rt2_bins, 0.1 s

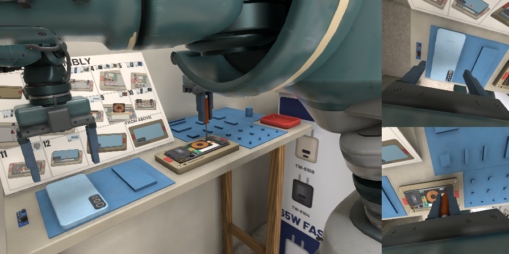R 391 -22 84, 0 0 -100, 8 -100 0, 15. L 362 341 74, 0 0 -100, 1 -100 0, 92. Base. Camera -116 395 271, 77 -56 -31, -60 -80 -6

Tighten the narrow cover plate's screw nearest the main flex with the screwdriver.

0 128 128 128 128 128 113 255 128 128 128 128 128 128 43 128 128 128
